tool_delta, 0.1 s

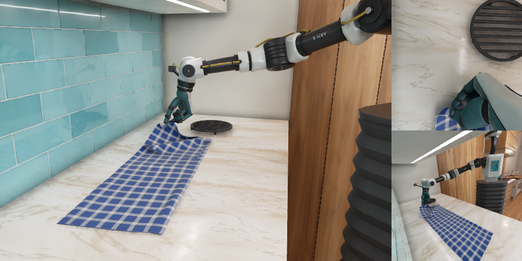R -106 307 1195, -64 69 -34, 47 70 53, 0, tips 15 41 123, 16 55 124, 6 45 63, -10 43 56, -22 41 51. Camera 376, 0 27 96, 100 0 0

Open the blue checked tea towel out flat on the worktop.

R504515513517502508500t502516494i502484493m500500500r500500501l501500501
